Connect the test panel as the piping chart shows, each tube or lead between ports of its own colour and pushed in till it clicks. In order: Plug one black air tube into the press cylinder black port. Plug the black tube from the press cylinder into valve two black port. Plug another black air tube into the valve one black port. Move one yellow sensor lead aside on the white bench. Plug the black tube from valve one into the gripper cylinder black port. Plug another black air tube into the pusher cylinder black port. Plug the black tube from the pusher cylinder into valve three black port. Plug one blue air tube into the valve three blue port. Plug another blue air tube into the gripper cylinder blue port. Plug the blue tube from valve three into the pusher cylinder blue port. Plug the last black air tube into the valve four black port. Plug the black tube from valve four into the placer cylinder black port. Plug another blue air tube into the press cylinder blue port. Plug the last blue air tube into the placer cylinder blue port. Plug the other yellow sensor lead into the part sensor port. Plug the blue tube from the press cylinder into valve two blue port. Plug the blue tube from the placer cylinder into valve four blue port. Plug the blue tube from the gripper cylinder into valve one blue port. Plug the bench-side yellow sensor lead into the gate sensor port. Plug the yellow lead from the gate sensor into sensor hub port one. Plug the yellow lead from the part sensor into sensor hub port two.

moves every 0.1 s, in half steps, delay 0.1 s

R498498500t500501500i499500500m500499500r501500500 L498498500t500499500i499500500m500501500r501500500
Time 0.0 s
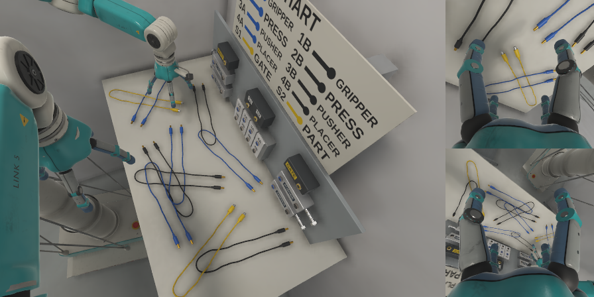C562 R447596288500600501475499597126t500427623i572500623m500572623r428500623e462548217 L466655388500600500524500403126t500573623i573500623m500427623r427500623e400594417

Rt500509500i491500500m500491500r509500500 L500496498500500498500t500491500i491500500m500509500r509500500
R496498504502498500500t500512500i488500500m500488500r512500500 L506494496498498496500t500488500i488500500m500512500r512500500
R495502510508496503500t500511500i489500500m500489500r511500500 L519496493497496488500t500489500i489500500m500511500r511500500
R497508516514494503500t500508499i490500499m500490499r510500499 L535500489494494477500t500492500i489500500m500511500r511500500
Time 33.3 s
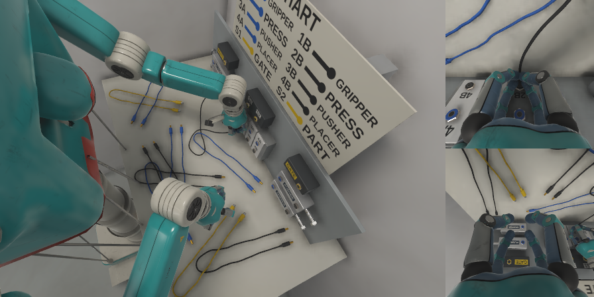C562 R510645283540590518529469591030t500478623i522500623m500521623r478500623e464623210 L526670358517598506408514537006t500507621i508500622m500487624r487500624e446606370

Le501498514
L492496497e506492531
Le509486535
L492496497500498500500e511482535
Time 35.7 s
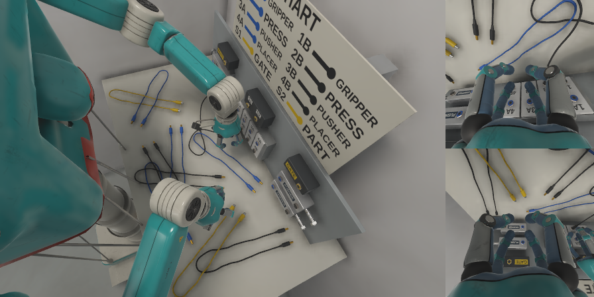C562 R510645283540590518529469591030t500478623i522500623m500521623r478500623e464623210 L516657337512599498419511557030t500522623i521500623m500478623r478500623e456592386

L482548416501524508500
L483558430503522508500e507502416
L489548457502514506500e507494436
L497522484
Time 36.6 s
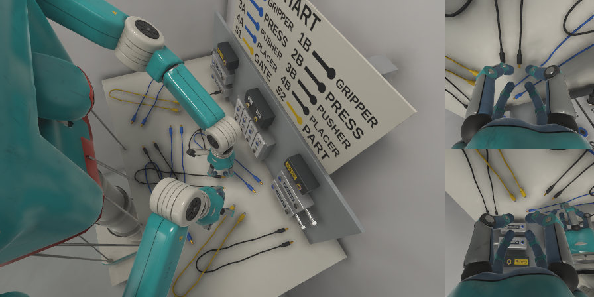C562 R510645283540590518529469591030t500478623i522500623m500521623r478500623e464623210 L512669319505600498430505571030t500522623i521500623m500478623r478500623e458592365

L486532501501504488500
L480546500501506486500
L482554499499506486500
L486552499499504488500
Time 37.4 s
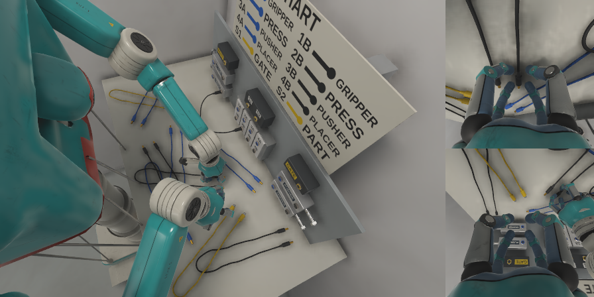C562 R510645283540590518529469591030t500478623i522500623m500521623r478500623e464623210 L509685320517598498435513575030t500522623i521500623m500478623r478500623e452601366

hold
Le506494502
Le510488503
Le512484503
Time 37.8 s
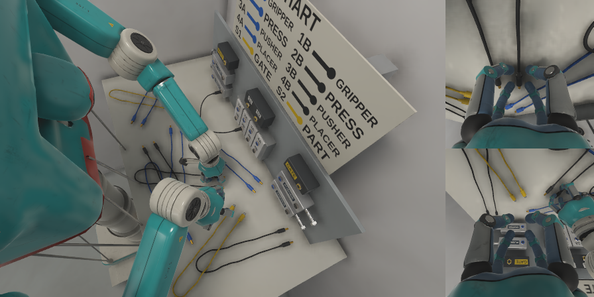C562 R510645283540590518529469591030t500478623i522500623m500521623r478500623e464623210 L509685319517598498435513575030t500522623i521500623m500478623r478500623e452600366

hold
L498500500
L498502500
hold
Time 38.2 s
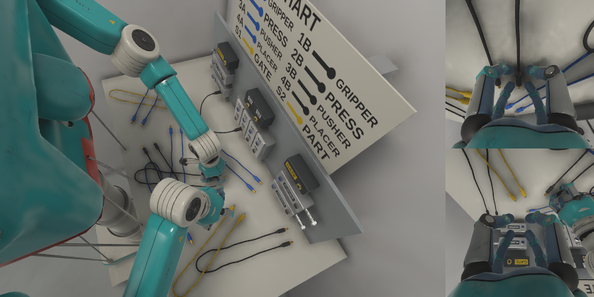C562 R510645283540590518529469591030t500478623i522500623m500521623r478500623e464623210 L509685320517598498435513575030t500522623i521500623m500478623r478500623e454598366

hold
hold
hold
hold
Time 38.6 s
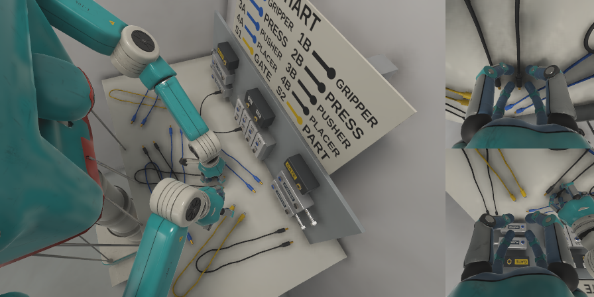C562 R510645283540590518529469591030t500478623i522500623m500521623r478500623e464623210 L509685320517598498435513575030t500522623i521500623m500478623r478500623e454598365

hold
hold
hold
hold
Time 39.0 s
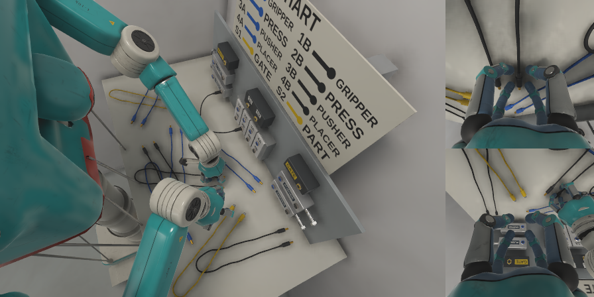C562 R510645283540590518529469591030t500478623i522500623m500521623r478500623e464623210 L509685320517598498435513575030t500522623i521500623m500478623r478500623e454598365

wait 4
Lt500495500i495500500m500504500r505500500
L500494500
Lt500495500i495500500m500505500r505500500
Lt500495500i495500500m500505500r505500500
L498498500t500495500i495500500m500505500r505500500
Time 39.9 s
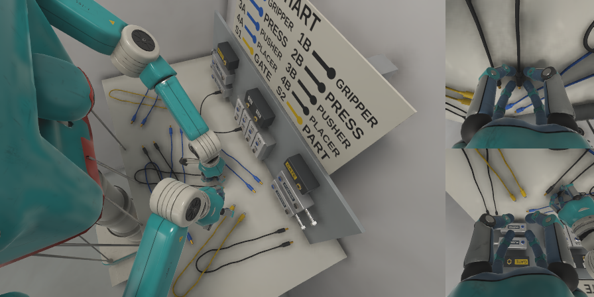C562 R510645283540590518529469591030t500478623i522500623m500521623r478500623e464623210 L509685320517598498435513575022t500517623i517500623m500482623r482500623e454598366

Lt500495500i495500500m500505500r505500500
Lt500495500i495500500m500505500r506500500
Lt500495500i495500500m500505500r506500500
Lt500495500i494500500m500500499r501500500
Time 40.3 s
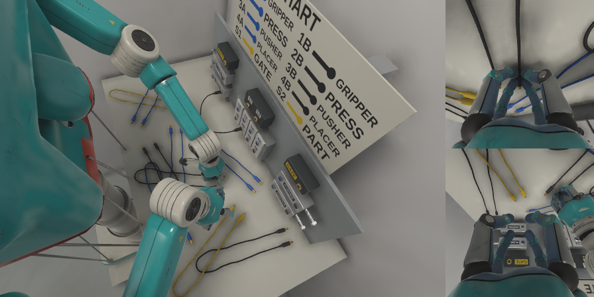C562 R510645283540590518529469591030t500478623i522500623m500521623r478500623e464623210 L509685319517598498435513575012t500511623i512500623m500486624r487500624e454598366

Lt500497499i498500499m500503498r503500498
Lt500494496i490500494m500512494r513500493
Lt500494496i490500494m500513495
Lt500494497i489500495r514500494
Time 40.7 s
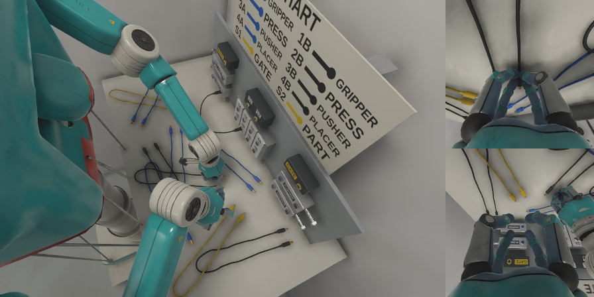C562 R510645283540590518529469591030t500478623i522500623m500521623r478500623e464623210 L509685320517598498435513575008t500508623i509500623m500486624r487500624e454598366

Lt500494497i488500494m500515493r516500492
Lt500493496i487500493m500516492r517500491
Lt500492496i486500492m500517491r518500491
L498498500t500491495i485500491m500519490r520500489
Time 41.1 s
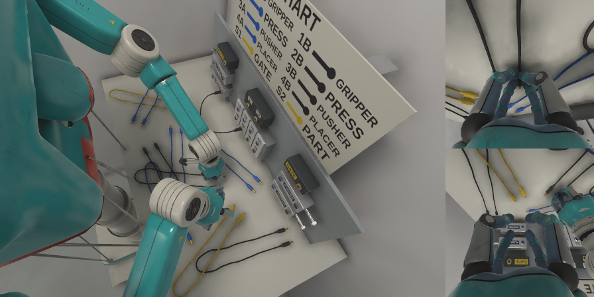C562 R510645283540590518529469591030t500478623i522500623m500521623r478500623e464623210 L509685319517598498435513575007t500507622i509500623m500487624r487500625e454598366

L498492500t500490494i483500490m500520489r521500488
L498482502i482500489m500521488r522500487
L500462504500498500500t500489493i481500488m500522487r523500486
L499444508502496502500t500488492i480500487m500523486r525500485
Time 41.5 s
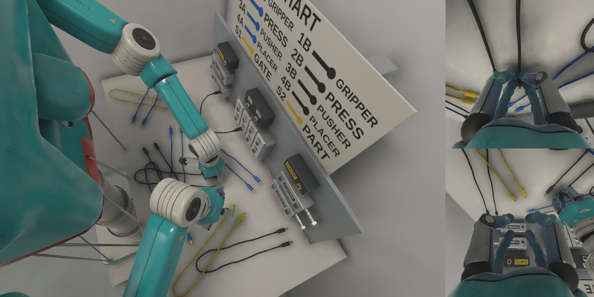C562 R510645283540590518529469591030t500478623i522500623m500521623r478500623e464623210 L508683320517598498435513575007t500507623i509500623m500487624r487500625e454598367

L499428518504494504500t500487492i479500486m500525485r526500484
L498420526504490504500t500486491i478500485m500526484r527500483
L496428532502490504500t500485490i477500483m500527482r528500481
L496442532502490504500i476500482m500528481r529500480
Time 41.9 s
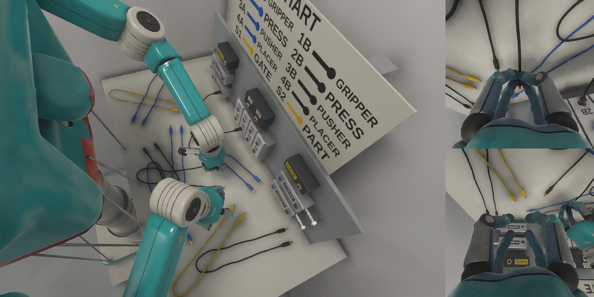C562 R510645283540590518529469591030t500478623i522500623m500521623r478500623e464623210 L508669323515599501431510572006t500507622i509500623m500487625r488500625e457592377

L496462522
L497480510500496502500
L498492504
hold
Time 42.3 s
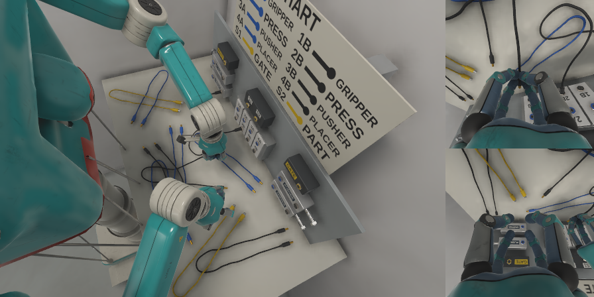C562 R510645283540590518529469591030t500478623i522500623m500521623r478500623e464623210 L508661328513599502427508568006t500507622i509500623m500487625r488500625e458589383

hold
hold
hold
hold
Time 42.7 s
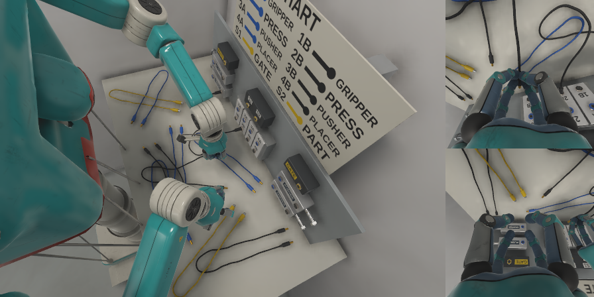C562 R510645283540590518529469591030t500478623i522500623m500521623r478500623e464623210 L508661329513599502427508568006t500507622i509500623m500487625r488500625e458589383

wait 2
Le486522495
Le473546488
Le465556481
L498498500e464556475
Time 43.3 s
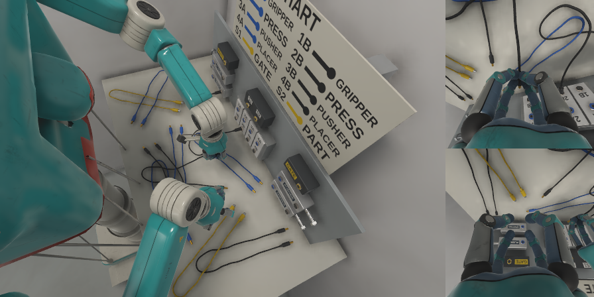C562 R510645283540590518529469591030t500478623i522500623m500521623r478500623e464623210 L508661328513599502427508568006t500507622i509500623m500487625r488500625e455593382

Le462552469
Le463548465
Le463544461
Le465540457
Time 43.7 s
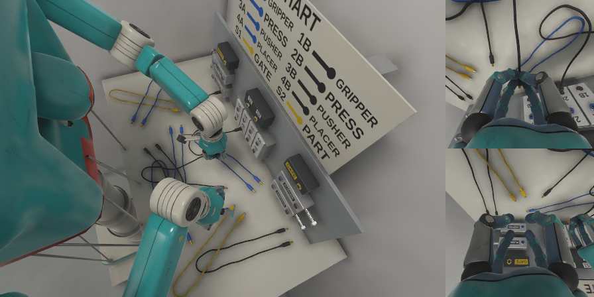C562 R510645283540590518529469591030t500478623i522500623m500521623r478500623e464623210 L508661329513599502427508568006t500507622i509500623m500487625r488500625e447605376

L498498500502500500500e473528462
Le486514479
hold
hold
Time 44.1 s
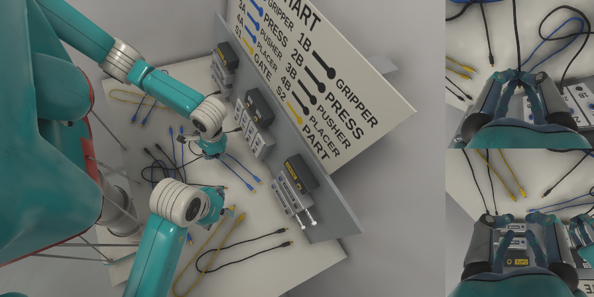C562 R510645283540590518529469591030t500478623i522500623m500521623r478500623e464623210 L508661329513599502427508568006t500507622i509500623m500487625r488500625e442611369

L498492504
L495484512
L493470534500494500500
L492458556500488502500
